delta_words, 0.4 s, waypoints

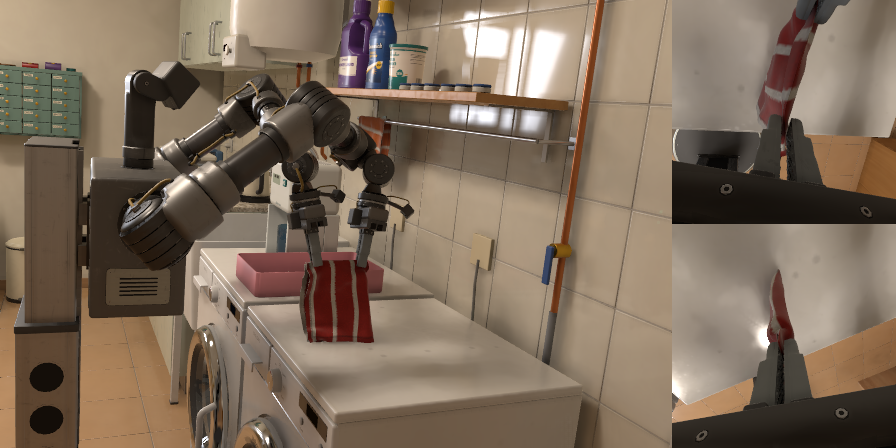R 85 345 1436, -11 96 -24, 29 -20 -93, 4. L -15 344 1406, 24 96 -14, 29 -21 -93, 7. Base. Camera 1375, 2 18 98, 100 -8 0

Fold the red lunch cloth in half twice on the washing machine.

R left 7 down 28 away 23 tipaway 0 close 4 L left 7 down 28 away 23 tipaway 0 close 1 B500500500
